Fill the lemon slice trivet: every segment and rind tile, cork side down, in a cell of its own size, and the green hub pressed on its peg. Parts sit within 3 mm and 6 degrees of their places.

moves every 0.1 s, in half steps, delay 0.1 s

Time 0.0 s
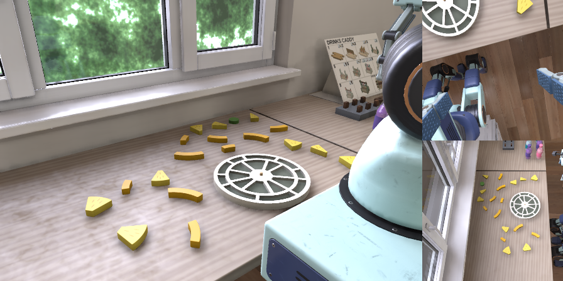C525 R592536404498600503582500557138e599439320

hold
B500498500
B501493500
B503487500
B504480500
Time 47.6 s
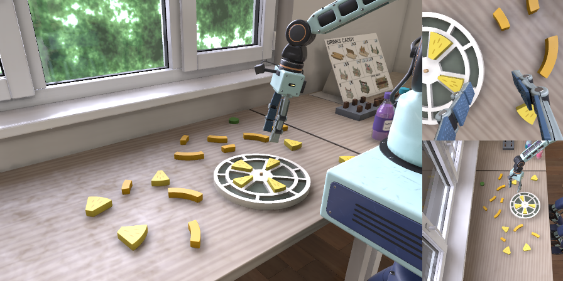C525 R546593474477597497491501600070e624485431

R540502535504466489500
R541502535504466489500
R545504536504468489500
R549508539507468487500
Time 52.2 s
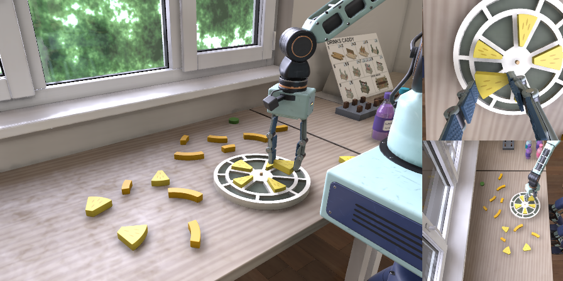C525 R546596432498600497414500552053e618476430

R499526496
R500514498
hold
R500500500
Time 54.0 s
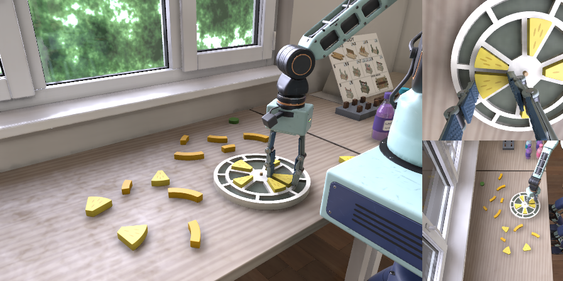C525 R546604430498600497414500550053e615481434

R502500500500500500514
R502500500500500500509
R500500500
hold
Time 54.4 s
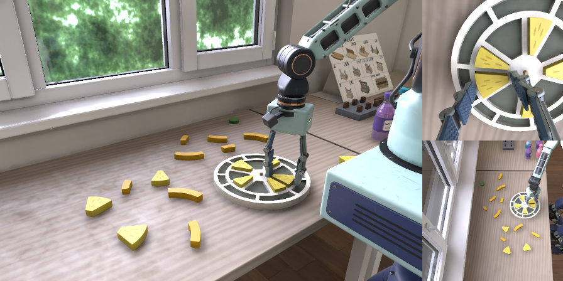C525 R546604430498600497414500551062e616481433

hold
hold
R500482500
R502464500500502500500
R517452508500510500500
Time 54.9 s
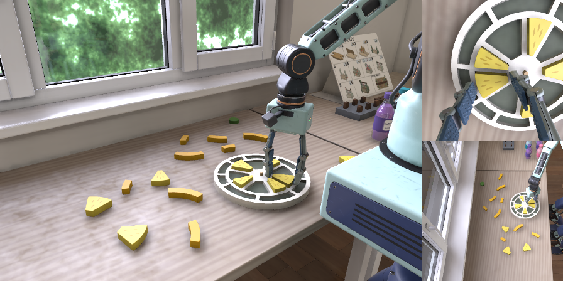C525 R546603430498600497414500551062e616480433

R532452515500520500500
R550468525500528500500
R562488534498534500500
R564498536498536500500
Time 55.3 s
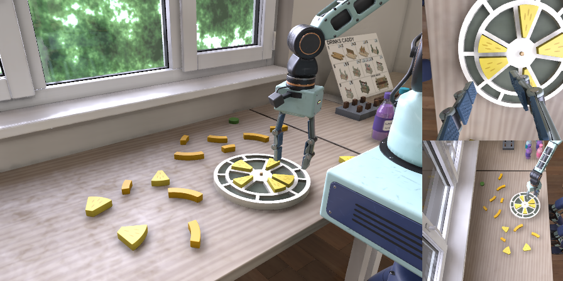C525 R553594433498600498422500562062e623473424

R563502532500538500504
R558504527500536500500
R558504527500536500507
R555504528500536498500
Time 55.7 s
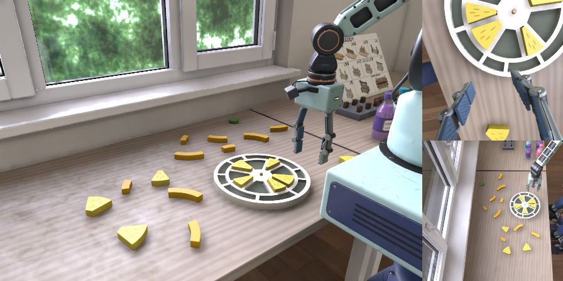C525 R566594441497600497442500581066e632471417

R553506528500536498500
R553506528500536500500
R555506528502536500500
R557504529500536498500
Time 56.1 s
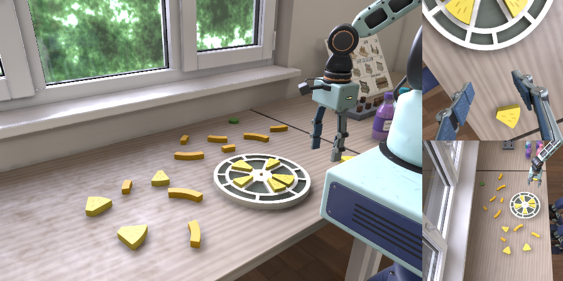C525 R578595447496600498466500594070e638471412

R561502531500536498500
R565504532500536500500
R567508531500534500500
R560516527500528500500
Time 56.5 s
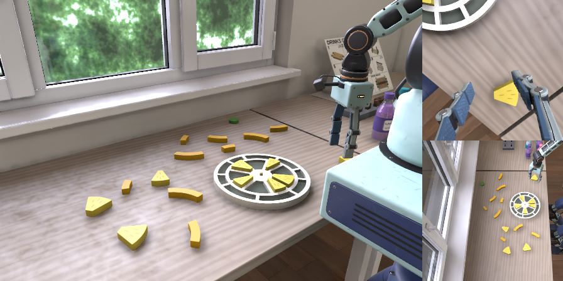C525 R592596454496600499493500600070e643472407

R548526523500522498500
R530534513502512498500
R511534506
R502528500
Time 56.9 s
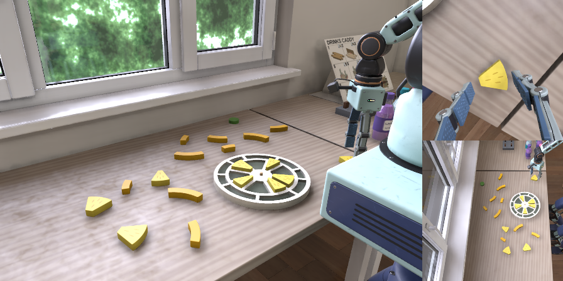C525 R602601458496600500510501599070e646476406

R500526498
R500520500500502500500
R500512502
R500506500
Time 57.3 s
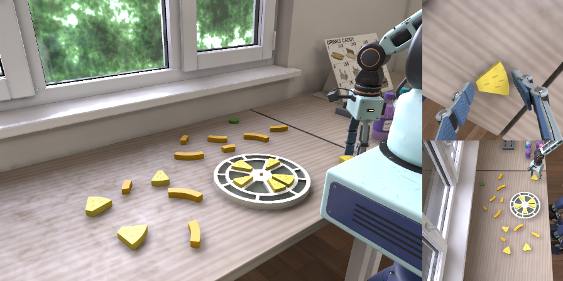C525 R602607458496600500511500599070e647480409

R500502500
hold
R500500500500500500477
hold
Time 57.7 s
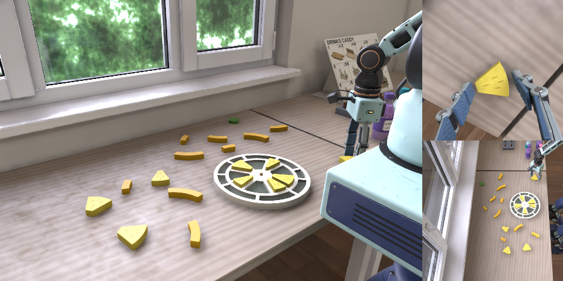C525 R602607458496600500511500599069e647480409

hold
hold
hold
hold
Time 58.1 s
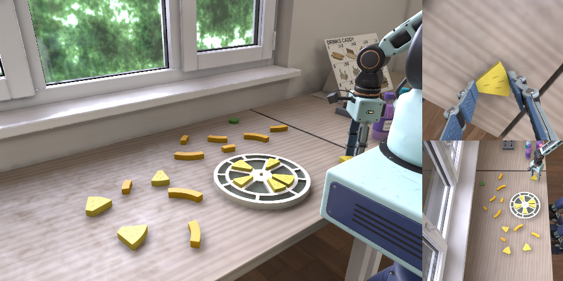C525 R602607458496600500511500599053e647480409

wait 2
R498480500
R496462499
R483450492500510500500
R466450487500522500500
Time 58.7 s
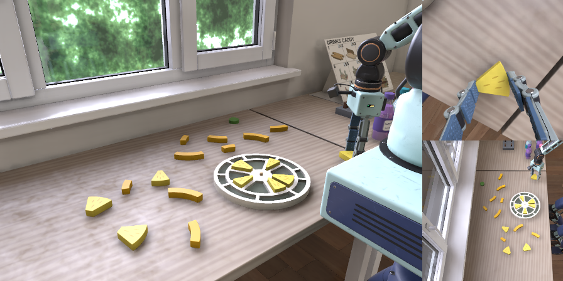C525 R602602458496600501512500599053e647478407

R450462483498532500500
R439480481498536500500
R439490481500536500500
R443496482500536502500
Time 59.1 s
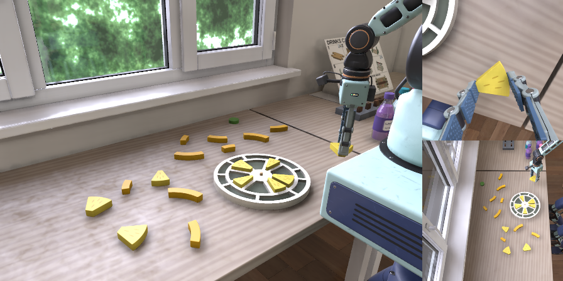C525 R590595454497600501536500593053e640470408

R448498483500536502500
R448500483500538502500
R448500485500536500500e457482521
R448500485500538500500
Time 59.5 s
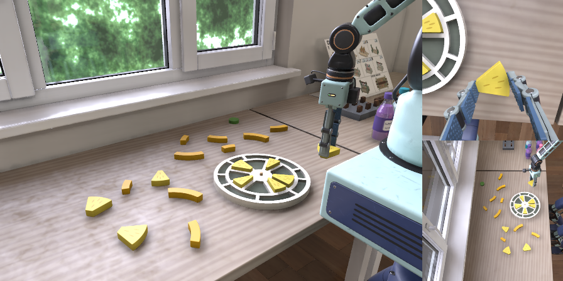C525 R578595450497600502560500580053e632466412

R450498485500538500500
R450498483500536502500
R448500483500536502500
R447502482500538502500
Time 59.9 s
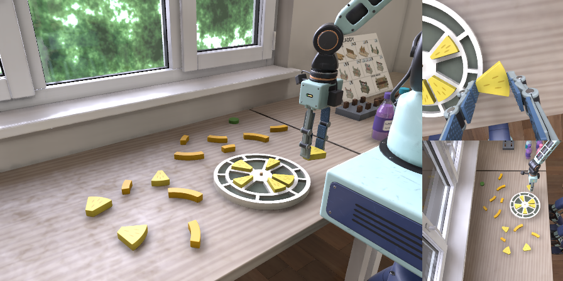C525 R567594447498600503580500560053e622462417

R443500482500538500500
R439500481500536500500
R438504483500532502500
R444508486500524502500
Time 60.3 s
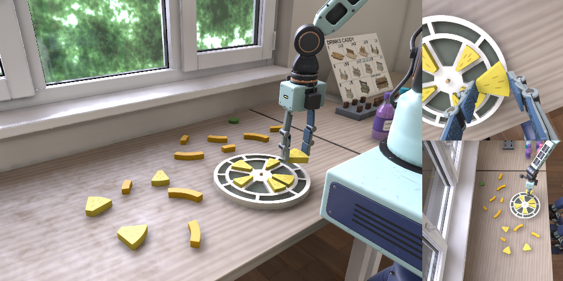C525 R554595442499600504594500535053e611461421

R463516490500514500500
R481522494500508500500
R495522497
R500516500e490506508
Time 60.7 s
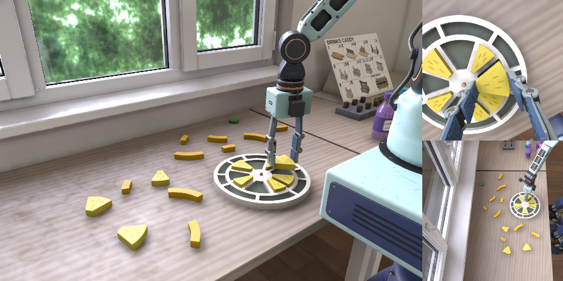C525 R547599440499600504597500525053e603462426

R500512500
R500510500
R500508500
R500506500e509512508
